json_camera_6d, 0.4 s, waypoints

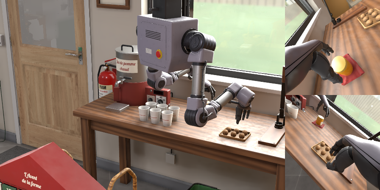R 528 136 2394, -7 90 43, 25 -41 88, 32, tips 15 23 124, 23 70 125, 5 70 125, -13 71 121, -33 71 109. L 408 12 2846, 2 95 32, -98 -5 19, 87, tips 15 4 124, 25 -98 126, 5 -98 126, -11 -40 66, -27 -38 59. Base. Camera 1850, -1 -95 -32
{"right": {"position": [0.528, 0.136, 2.394], "rotation": [-0.967, -0.167, 0.193, 0.246, -0.406, 0.880], "gripper": 0.032, "thumb": [0.015, 0.023, 0.124], "index": [0.023, 0.070, 0.125], "middle": [0.005, 0.070, 0.125], "ring": [-0.013, 0.071, 0.121], "little": [-0.033, 0.071, 0.109]}, "left": {"position": [0.408, 0.012, 2.846], "rotation": [-0.193, 0.319, -0.928, -0.981, -0.047, 0.188], "gripper": 0.087, "thumb": [0.015, 0.004, 0.124], "index": [0.025, -0.098, 0.126], "middle": [0.005, -0.098, 0.126], "ring": [-0.011, -0.040, 0.066], "little": [-0.027, -0.038, 0.059]}, "base": [0.000, 0.000, 0.000]}

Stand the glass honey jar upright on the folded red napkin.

{"right": {"position": [0.527, 0.137, 2.394], "rotation": [-0.967, -0.175, 0.185, 0.242, -0.404, 0.882], "gripper": 0.031, "thumb": [0.015, 0.024, 0.124], "index": [0.022, 0.070, 0.125], "middle": [0.005, 0.070, 0.125], "ring": [-0.012, 0.070, 0.121], "little": [-0.033, 0.071, 0.109]}, "left": {"position": [0.349, -0.026, 2.844], "rotation": [-0.196, 0.316, -0.928, -0.980, -0.050, 0.190], "gripper": 0.087, "thumb": [0.015, 0.003, 0.124], "index": [0.025, -0.098, 0.126], "middle": [0.005, -0.098, 0.126], "ring": [-0.011, -0.040, 0.066], "little": [-0.027, -0.038, 0.060]}, "base": [0.000, 0.000, 0.001]}
